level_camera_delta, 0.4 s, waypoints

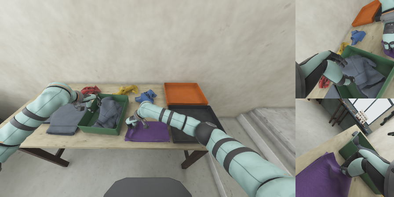R -102 578 323, 0 100 0, -100 0 3, 0, tips 14 38 102, 15 41 104, 4 44 105. L -290 423 359, 0 100 0, -34 0 -94, 40, tips 13 -13 104, 18 -65 105, 4 -66 105. Base. Head 0 40. Camera 1428, 0 70 71, 100 0 0

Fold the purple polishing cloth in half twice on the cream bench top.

R486509500500500499500t501512495i501490496m500495497 L500500500500499500501t500500500i500500500m500500500 B500500500
